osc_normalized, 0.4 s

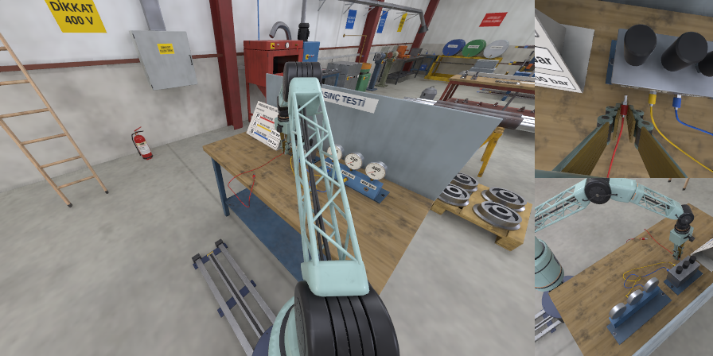R 824 -674 69, 0 -11 -99, -100 -1 0, 15. Base. Camera 45 154 716, 60 -50 -62, -65 -76 0

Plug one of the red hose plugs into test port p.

[-0.008, -0.020, 0.000, -0.009, -0.002, -0.002, 1.00, 0.000, 0.000, 0.000]
